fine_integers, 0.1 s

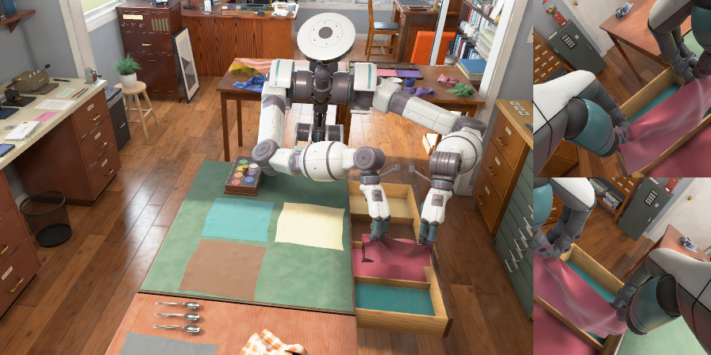R 875 220 925, 1 0 -100, 98 19 1, 0, tips 20 57 150, 31 68 154, 6 69 153. L 873 377 924, 1 0 -100, -99 17 -1, 0, tips 22 -58 149, 29 -69 154, 6 -66 152. Base. Camera 1984 13 1849, -83 -12 -55, -14 99 0
87467,21965,92469,20019,24144,106,0,1968,5686,14989,3092,6791,15389,605,6890,15336,87321,37715,92412,-20242,23951,-171,0,2215,-5810,14918,2855,-6889,15407,578,-6600,15203,0,0,0

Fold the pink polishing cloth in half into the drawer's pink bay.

87452,21975,91083,20029,24137,120,0,2561,8455,13581,2884,4579,14325,665,5901,14874,87242,37722,91170,-20242,23946,-188,0,2565,-8299,13614,2906,-4598,14369,650,-5846,14855,-1,16,3
